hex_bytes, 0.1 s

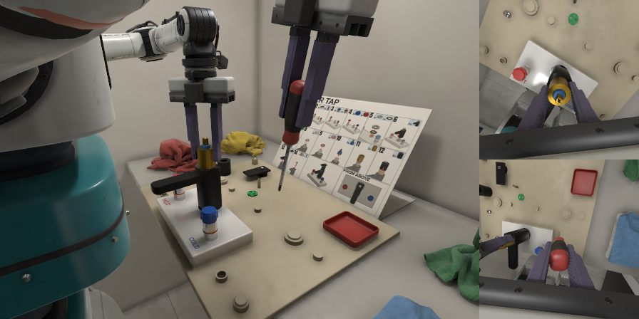R 85 78 390, -11 98 18, 52 21 -83, 29. L -79 195 535, 0 100 0, 95 0 -31, 41. Base. Camera 382, -1 36 93, 100 2 0

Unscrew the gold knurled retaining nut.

800800800800800800FF5800800800800800800B6F800800800
